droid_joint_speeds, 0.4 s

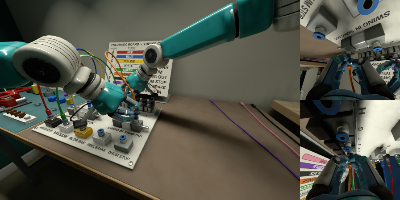R joints 89 14 -97 57 108 -28 -55, 585 102 77, 30 58 -76, -39 80 46, 2, tips 0 -3 121, 6 0 122, 0 13 121, -13 0 121. L joints 53 45 -63 120 47 -58 -14, 438 58 74, 39 -52 -76, 25 86 -46, 0, tips 0 -3 118, 7 0 123, 0 -15 122, -11 0 121. Torso joints 485. Base. Head 0 25. Camera 167 0 250, 91 0 -42, 0 -100 0

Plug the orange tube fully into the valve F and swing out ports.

[-0.07, -0.04, 0.01, -0.07, -0.02, 0.01, -0.06, 1.00, 0.000, 0.005, -0.006, -0.005, 0.000, -0.010, 0.000, -0.006, -0.009, 0.006, 0.000, -0.009, -0.06, -0.02, -0.04, -0.05, -0.06, 0.06, -0.03, 1.00, 0.000, 0.001, 0.005, -0.004, 0.000, -0.003, 0.000, 0.005, -0.010, 0.002, 0.000, -0.001, 0.000, 0.000, 0.000, 0.000, 0.00, 0.00]
